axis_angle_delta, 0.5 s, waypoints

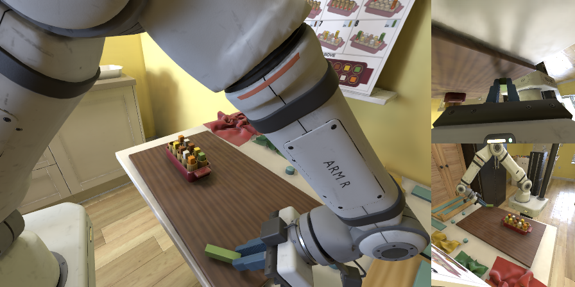R 433 -161 41, -48 51 -71, -73 -69 0, 15. Camera 285 -315 404, 43 75 -51, 87 -50 1

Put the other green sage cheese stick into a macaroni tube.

position: -0.1 7.7 8.8; rotation: -0.55 -0.67 0.50 23.7; gripper: 1.1
